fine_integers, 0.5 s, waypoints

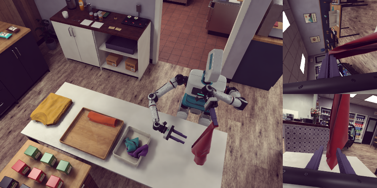R 576 -55 225, 14 99 -5, 99 -14 0, 45. L 601 96 604, 89 40 -21, -19 -9 -98, 2. Base. Camera 1395 -118 1721, -60 -23 -77, -35 94 -1
57594,-5465,22476,-13507,-11726,-12882,4488,60108,9559,60428,-15563,10091,-8220,199,0,0,0

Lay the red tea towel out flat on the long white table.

58333,-819,17201,-12212,-12041,-12271,2788,60223,9599,60368,-15572,10088,-8224,0,-3,3,2
